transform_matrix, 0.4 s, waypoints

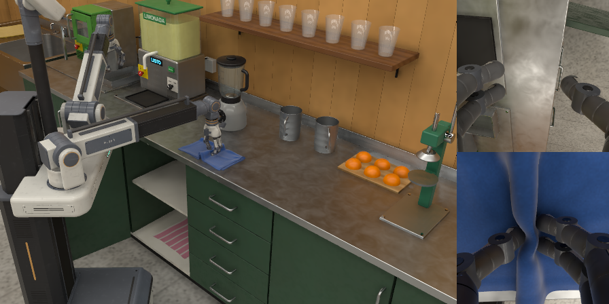R 609 254 924, 2 2 -100, 70 -71 0, 8, tips 0 -15 146, 12 10 147, -12 9 147. L 108 640 1213, 6 22 -97, -71 -68 -19, 50, tips 0 34 145, 12 -33 146, -12 -33 146. Camera 628 -1809 2073, 2 87 -49, 100 -2 1
right matrix: 0.710 0.704 0.018 0.609 0.704 -0.710 0.022 0.254 0.028 -0.003 -1.000 0.924; gripper: 0.008; thumb: 0.000 -0.015 0.146; index: 0.012 0.010 0.147; middle: -0.012 0.009 0.147
left matrix: 0.705 -0.707 0.057 0.108 -0.700 -0.680 0.216 0.640 -0.114 -0.192 -0.975 1.213; gripper: 0.050; thumb: 0.000 0.034 0.145; index: 0.012 -0.033 0.146; middle: -0.012 -0.033 0.146

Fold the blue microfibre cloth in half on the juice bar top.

right matrix: 0.710 0.704 0.022 0.602 0.704 -0.710 0.022 0.247 0.031 0.000 -1.000 0.995; gripper: 0.000; thumb: 0.000 -0.012 0.145; index: 0.012 0.009 0.147; middle: -0.012 0.002 0.146
left matrix: 0.700 -0.712 0.060 0.108 -0.707 -0.678 0.202 0.641 -0.103 -0.184 -0.978 1.213; middle: -0.012 -0.034 0.146
